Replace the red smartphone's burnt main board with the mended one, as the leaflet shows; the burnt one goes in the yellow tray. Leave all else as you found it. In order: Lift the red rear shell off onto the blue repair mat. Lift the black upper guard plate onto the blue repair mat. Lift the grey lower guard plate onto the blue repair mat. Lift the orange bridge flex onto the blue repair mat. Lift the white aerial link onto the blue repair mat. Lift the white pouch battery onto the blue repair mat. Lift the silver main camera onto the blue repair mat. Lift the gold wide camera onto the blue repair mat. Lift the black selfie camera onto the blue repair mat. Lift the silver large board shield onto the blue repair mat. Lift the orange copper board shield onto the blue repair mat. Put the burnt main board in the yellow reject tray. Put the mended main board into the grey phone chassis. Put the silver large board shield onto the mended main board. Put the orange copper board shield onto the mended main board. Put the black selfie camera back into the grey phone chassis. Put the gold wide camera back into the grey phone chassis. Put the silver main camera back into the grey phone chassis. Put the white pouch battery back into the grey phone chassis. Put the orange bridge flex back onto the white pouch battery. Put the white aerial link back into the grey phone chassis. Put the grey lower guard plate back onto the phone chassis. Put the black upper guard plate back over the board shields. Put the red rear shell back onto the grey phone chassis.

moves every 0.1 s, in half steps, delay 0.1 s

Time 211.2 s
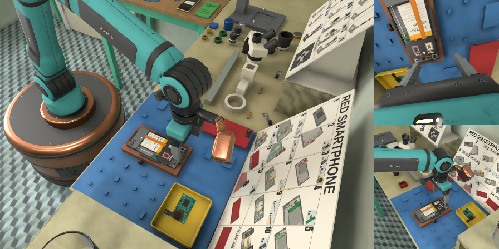C553 R504649345500600499546501589084

R601506582
R590512576
R577518564
R554520546
R534520529
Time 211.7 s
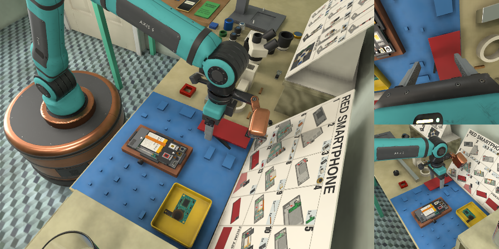C553 R525651362500600499545501589084

R515514513
R504504505
hold
hold
hold
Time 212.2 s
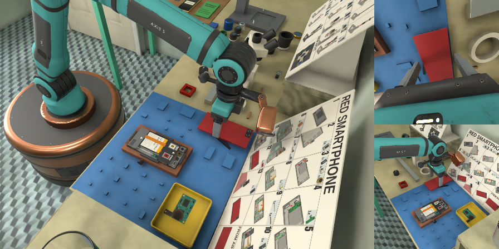C553 R530654366500600500545500589084

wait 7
R498496499
hold
hold
R497498501
hold
hold
hold
hold
hold
hold
R497506501
R497514501
R499518502
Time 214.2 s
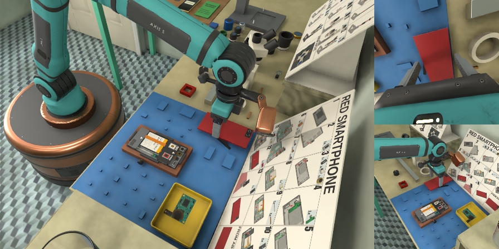C553 R530655366500600500545500589084

R499514502
R499508502
hold
R498500499
R498498499500500500494
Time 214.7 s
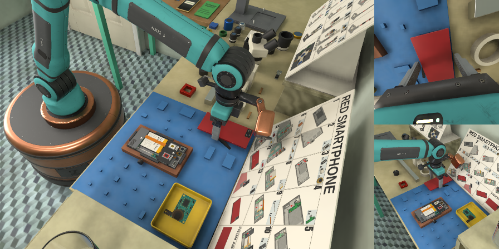C553 R530658366500600500545500589084

hold
R499498502500498500494
hold
R499498502500500500494
hold
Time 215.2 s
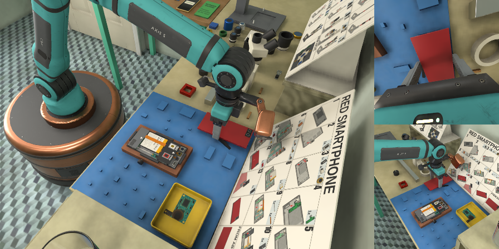C553 R530658366500600500545500589076

R498498499500500500494
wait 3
R497496501
hold
R497494501
R497490501
R490482497
R479474493
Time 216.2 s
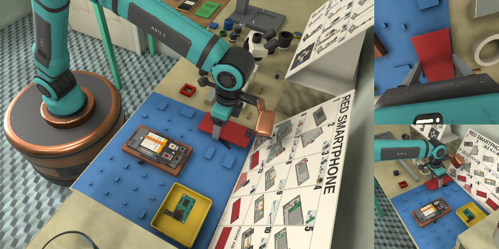C553 R530658366500600500545500589076

R454470483
R429470476
R405474465
R390478459
R383484455
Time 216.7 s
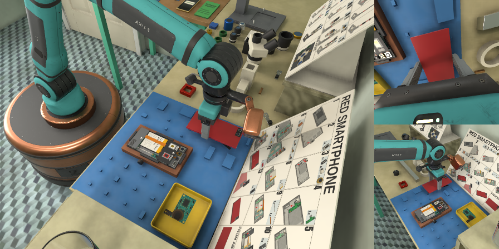C553 R519652362500600500545500589076

R380488456
R381492458
R383494459
R394498461
R408500467
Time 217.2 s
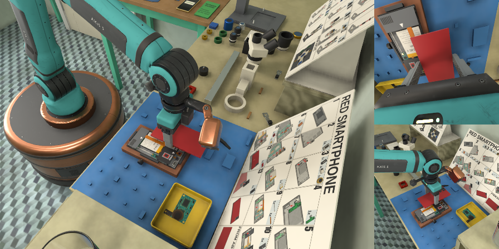C553 R493650352501600500545500589076

R433504476
R456504484
R477502492
hold
hold
